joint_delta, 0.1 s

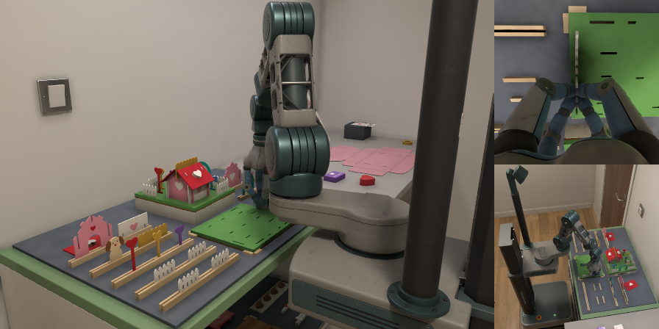R joints -10 56 11 130 -2 41 -90, 431 -175 55, 0 3 -100, 71 71 2, 3, tips 0 -11 156, 11 0 156, 0 11 157, -11 0 155. Torso joints 592. Base. Camera -152 761 470, 54 -80 -27, -83 -56 0

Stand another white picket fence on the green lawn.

R500499508502501489500497t500509495i485502491m498478485r519502487 B500500500
